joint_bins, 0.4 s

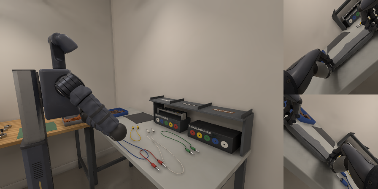R joints 37 22 -102 128 -33 -102 83, 353 1 25, 47 0 -88, 87 18 46, 0, tips 16 42 122, 21 56 125, 4 54 124, -12 51 122, -28 53 110. L joints 6 69 -71 142 -44 -67 90, 347 209 26, 47 0 -88, -87 16 -46, 0, tips 17 -43 122, 22 -57 126, 4 -56 125, -12 -52 122, -28 -53 109. Torso joints 720. Base. Camera -33 -955 432, 58 80 -15, 81 -59 -2

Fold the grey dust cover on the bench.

128 128 128 128 128 128 128 83 126 108 132 128 144 130 128 139 129 128 140 128 129 139 128 128 128 128 128 128 128 128 83 126 148 132 128 113 130 128 117 129 128 118 127 129 117 128 128 128 128 128
